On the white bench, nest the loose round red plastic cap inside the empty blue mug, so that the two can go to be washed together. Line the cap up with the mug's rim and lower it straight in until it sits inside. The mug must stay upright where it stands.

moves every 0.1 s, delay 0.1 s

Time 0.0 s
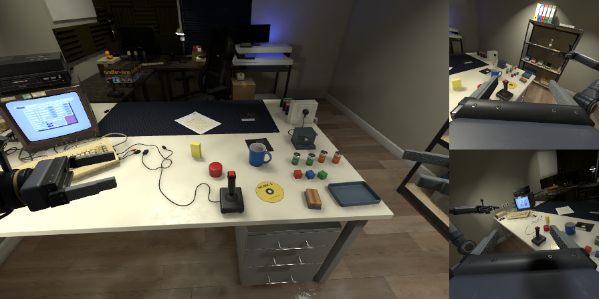C536 R588562324414509550551518584110e606566224 L443569331589507545546484413110e424539239

hold
R499499499e494493502
Re485482505
R499500500e480477509 L499500499
Re478476512
Re478477514
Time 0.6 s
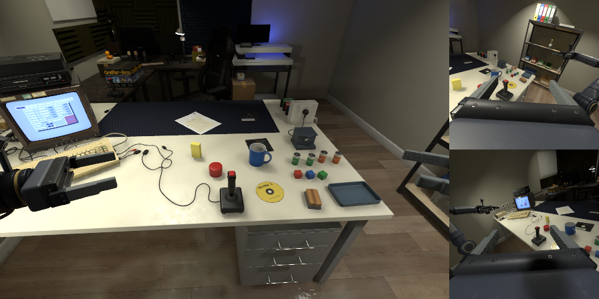C535 R588562324414509551551519584110e601559226 L443569331589507545546484413110e424539239

Re477478517
Re478480518
Re479482519
Re480483520
Re482486520
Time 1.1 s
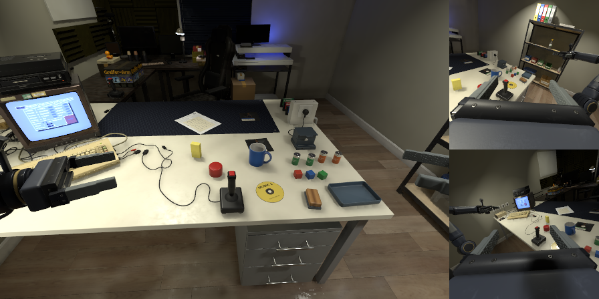C536 R588562324414509551552518584110e589548235 L443569331589507545546484413110e425539238

R494502505500500499500
R486506513499500498500
R477511522499499496500
R470515529498500494500
R466516533498500494500
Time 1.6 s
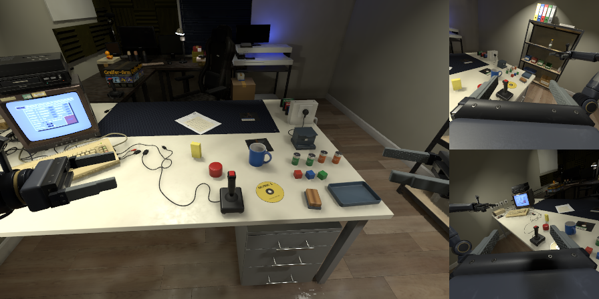C535 R582565330414513550552517584110e583544242 L443569331589507545546484413110e425539239

R465517533498500494500
R465517534498501493500
R465517534498501493500
R465517535498500493500
R465517535498500493500
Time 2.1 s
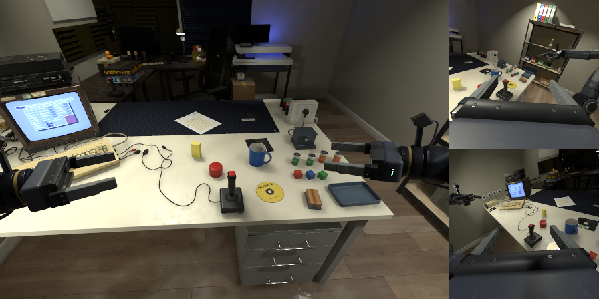C536 R561576351417526549554514583110e580541251 L443569331589507545546484413110e425539238

R465517535498501494500
R465517534498501494500 L500499499
R465516534498501493500
R466516534498500493500
R466516534498500494500
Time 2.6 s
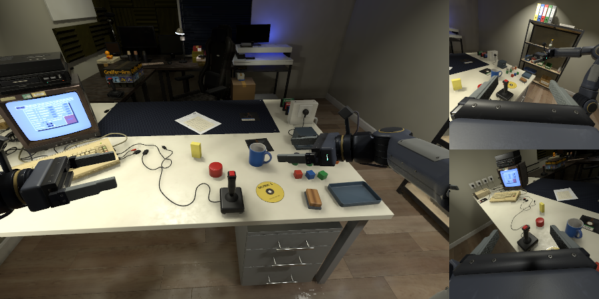C536 R542586370421539548556511582110e571539268 L443569331589507545546484413110e425539238

R465516535499501494500
R465516534499501494500
R466516533498501494500
R467516533498500494500
R466516534498500493500
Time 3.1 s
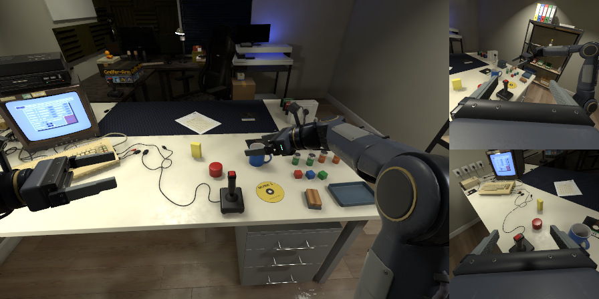C536 R523595390427550546557508582110e558542286 L443569331589507545546484413110e425539238

R466516534499501493500
R466515534499501494500
R466516534499500494500
R467519533498500494500
R469523532498501494500
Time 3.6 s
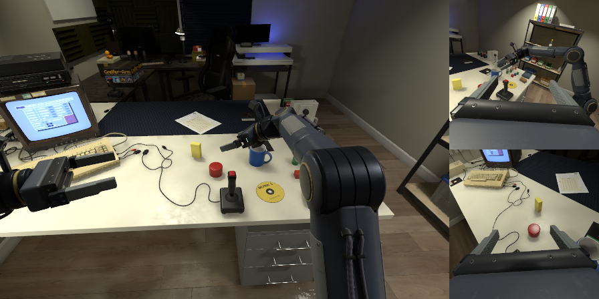C536 R504605409433560544557503582110e542552304 L443569331589507545546484413110e425539238

R471526530499501495500
R474532528499501495500
R478536524499501496500
R484539517500500497500
R491538510e490525513
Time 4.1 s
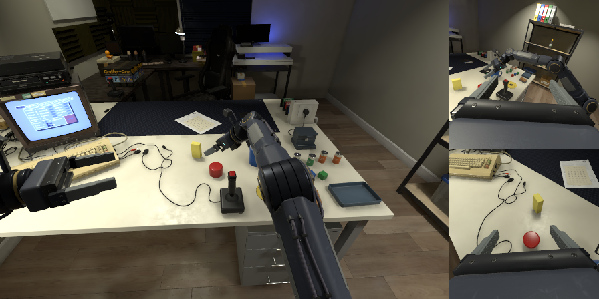C536 R490621423440568542558501582110e530572320 L443569330589507545546484413110e425539238

R496530505
R499521502500501499500
R501510500
R501503499
hold
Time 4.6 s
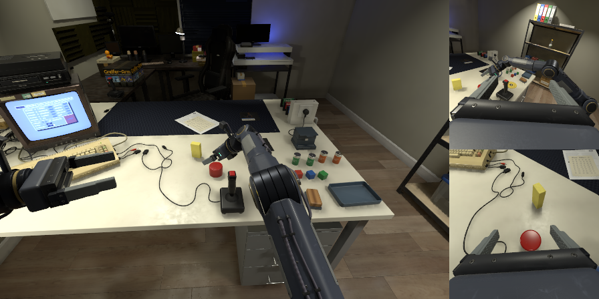C536 R487636426441569542558500581110e527580324 L443569330589507545546484413110e425539238

hold
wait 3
R502498498
hold
hold
hold
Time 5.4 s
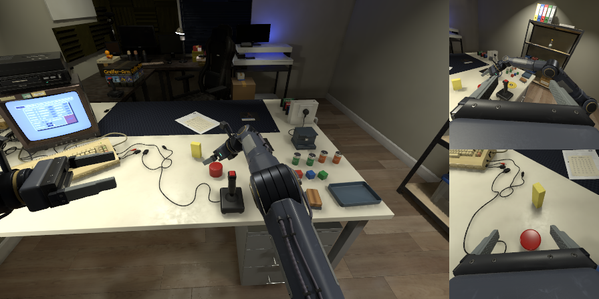C536 R487636426441569542558500581110e527579324 L443569330589507545546484413110e425539238

R502510502500500500495
R503523506
R504532507
R503533506
R502527503501500501495
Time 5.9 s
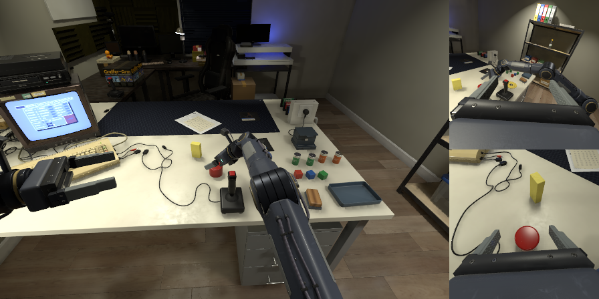C536 R488646428441569542558500581105e528585327 L443569330589507545546484413110e425539238

R501519501
R501508499500500500495
hold
R501499499500500500495
hold
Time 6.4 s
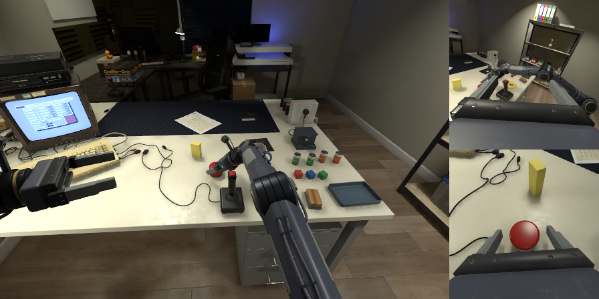C536 R488654429441569542558500581095e528590330 L443569330589507545546484413110e425539238

R501499499500500500495
hold
R500499499500500500495
hold
R501499499500500500495
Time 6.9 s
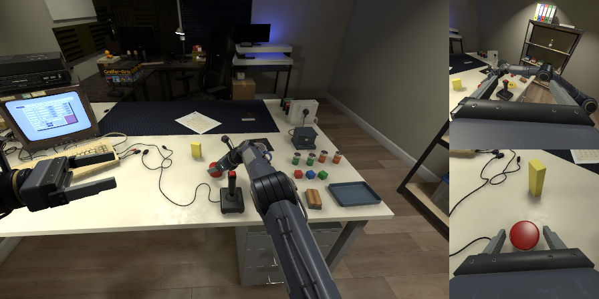C536 R488653429441569542558500581080e528590330 L443569330589507545546484413110e425539238

hold
R501499499500500500495
hold
R500499499500500500495
hold
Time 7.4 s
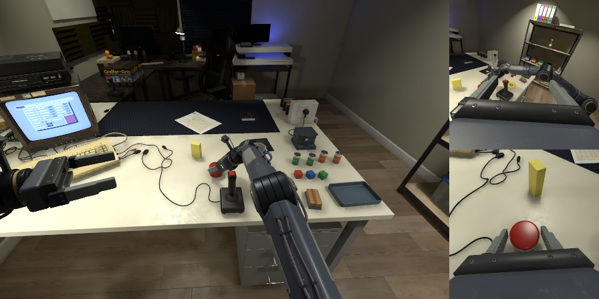C536 R488653429441569542558500581066e528590330 L443569330589507545546484413110e425539238

R501499499501500500495
hold
hold
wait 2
R501489500
R501477500500502500500
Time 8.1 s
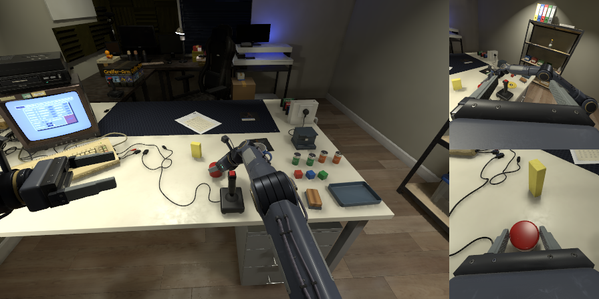C536 R488653429441569542558500581065e528589330 L443569330589507545546484413110e425539238

R501463499500503500500
R501454499500504500500
R507451502500506500500
R514453505500508500500
R526463510500511500500e502492496
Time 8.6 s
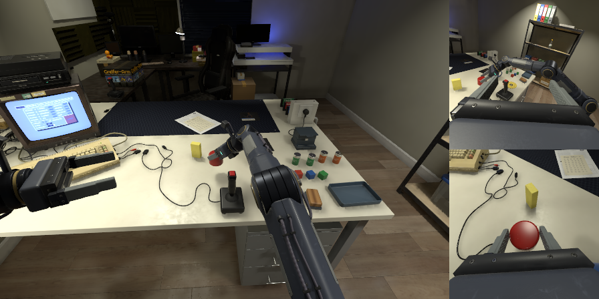C536 R490634430444569546564500577065e528580325 L443569330589507545546484413110e425539238

R536471514500515500500
R541484516500516501500
R545493518501517501500
R548498518501517500500
R548499518500517499500
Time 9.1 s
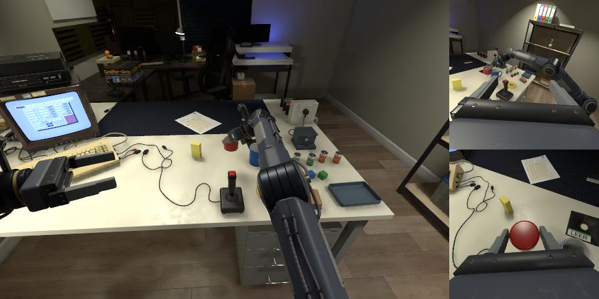C536 R509621438458569560582500557065e531578325 L443569330589507545546484413110e425539238

R549499518500517500500
R546501517500516500500
R543503515501515500500
R536509512501513500500
R523513507500509500500
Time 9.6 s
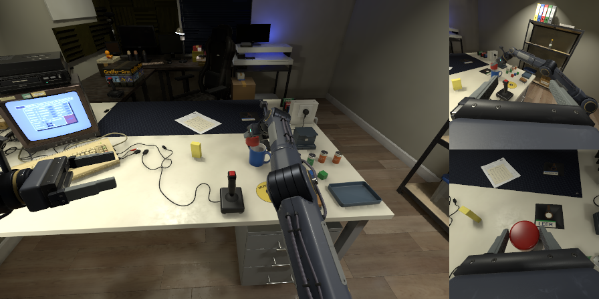C536 R534622448478569569595500530065e538584329 L443569330589507545546484413110e425539238

R510514503
R503510500
R501505499
hold
hold
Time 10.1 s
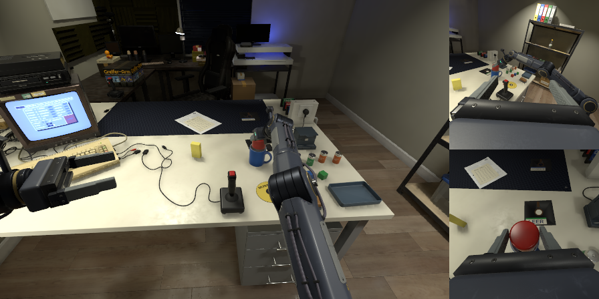C536 R540628450484569571598500522065e539587331 L443569330589507545546484413110e425539238

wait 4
R499499498
hold
R500499499
hold
hold
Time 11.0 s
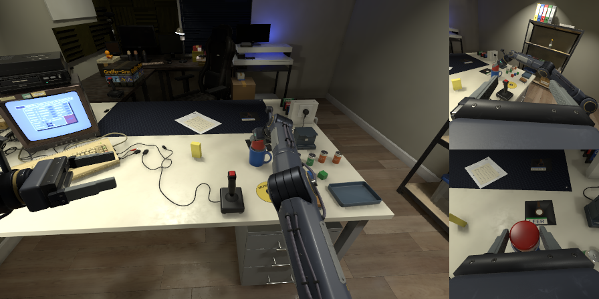C536 R540628450484569571598500522065e539587331 L443569330589507545546484413110e425539238

R500501498
R500503497
R500504498
R501506498
R501510499
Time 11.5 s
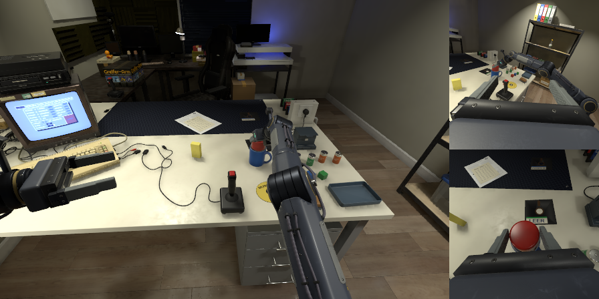C536 R540629450484569571598500522065e538586330 L443569330589507545546484413110e425539238

R500512499
R501514499e495507502
R500511499e495506501
R500508499
R500504499
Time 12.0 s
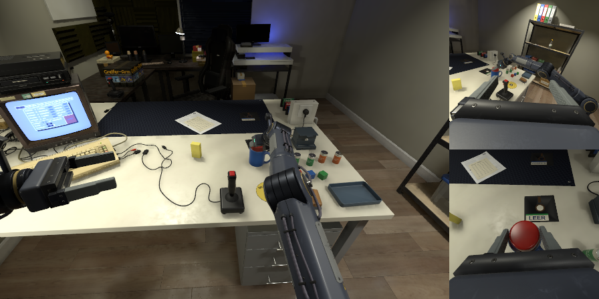C536 R540636450484569571598500522065e537588331 L443569330589507545546484413110e425539238

R501501499
hold
hold
hold
R500499499500500500514
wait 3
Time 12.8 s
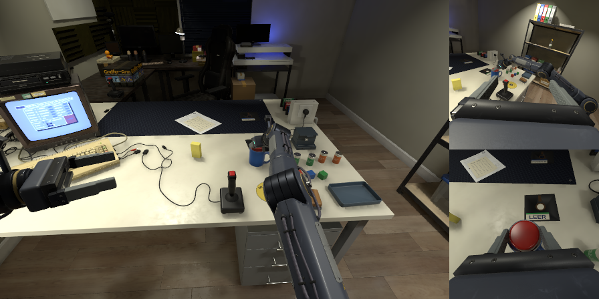C536 R540637450484569571598500522065e537589331 L443569330589507545546484413110e425539238

hold
hold
R501494497501500500508
R502485495
R502473490500500500511
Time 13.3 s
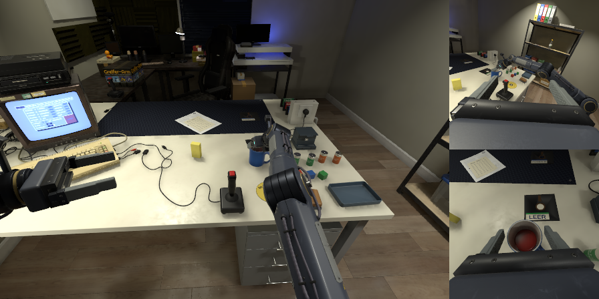C536 R540637450484569571598500522086e536588331 L443569330589507545546484413110e425539238

R503464484
R505460477500501500507
R507462471
R507467469500500500504
R507473471
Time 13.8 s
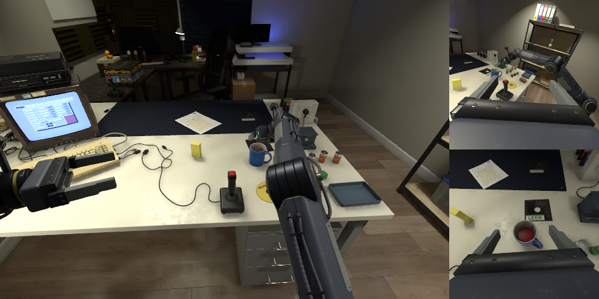C536 R542619440484568571598500521105e535571321 L443569330589507545546484413110e425539238

R506481477
R504487485
R502492491
R501496495
R501498498
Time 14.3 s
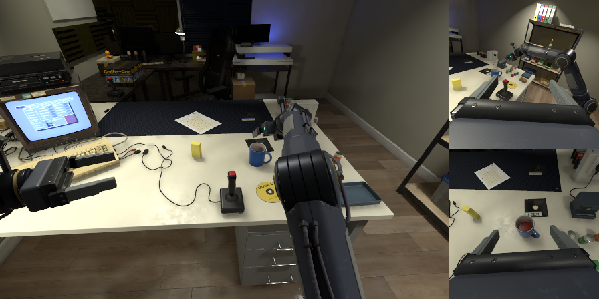C536 R544609429484568571598500522109e534560312 L443569330589507545546484413110e425539238

hold
hold
hold
hold
hold
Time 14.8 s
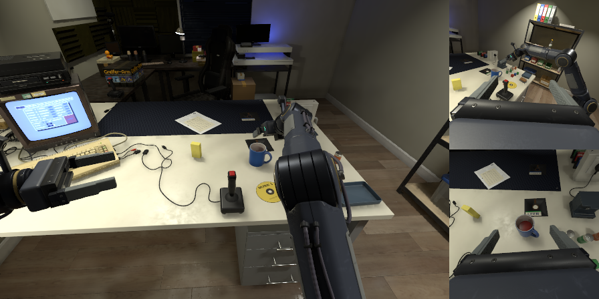C536 R545609429484568571598500522109e534560311 L443569330589507545546484413110e425539238

hold
hold
hold
hold
hold
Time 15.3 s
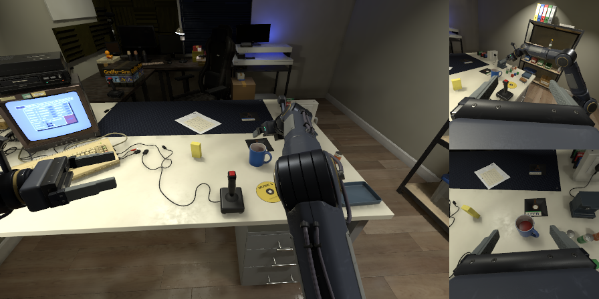C536 R545609429484568571598500522109e534560311 L443569330589507545546484413110e425539238

done
